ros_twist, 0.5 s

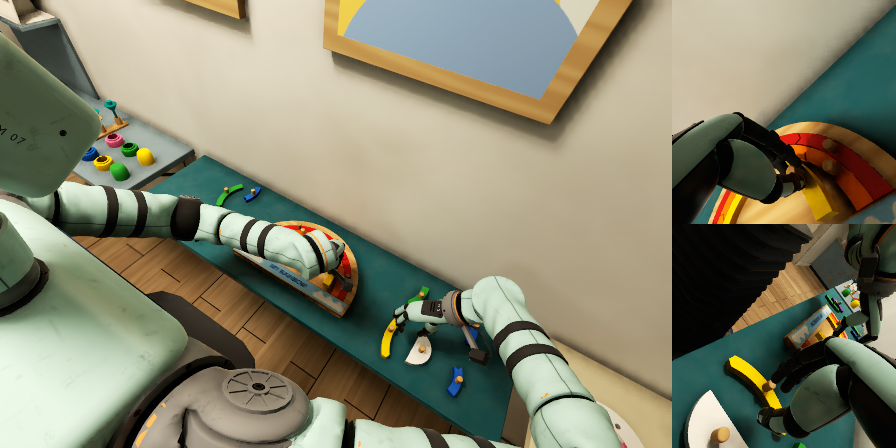R 407 -336 66, 0 0 -100, -17 98 0, 26, tips 13 20 104, 20 58 106, 5 59 105. L 445 -114 61, 1 3 -100, -99 -15 -2, 4, tips 13 -30 104, 20 -47 105, 6 -47 105. Base. Camera 70 -300 707, 58 29 -76, 53 -85 8

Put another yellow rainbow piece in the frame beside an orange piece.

right_twist: {linear: {x: 0.000, y: 0.000, z: 0.000}, angular: {x: 0.00, y: 0.00, z: 0.00}}
right_gripper: {position: 0.026}
right_thumb: {thumb_x: 0.000, thumb_y: 0.000, thumb_z: 0.000}
right_index: {index_x: 0.000, index_y: 0.000, index_z: 0.000}
right_middle: {middle_x: 0.000, middle_y: 0.000, middle_z: 0.000}
left_twist: {linear: {x: 0.002, y: -0.006, z: -0.037}, angular: {x: 0.02, y: -0.01, z: 0.02}}
left_gripper: {position: 0.000}
left_thumb: {thumb_x: 0.000, thumb_y: 0.000, thumb_z: 0.000}
left_index: {index_x: 0.000, index_y: 0.000, index_z: 0.000}
left_middle: {middle_x: 0.000, middle_y: 0.000, middle_z: 0.000}
cmd_vel: {linear: {x: 0.000, y: 0.000}, angular: {z: 0.000}}
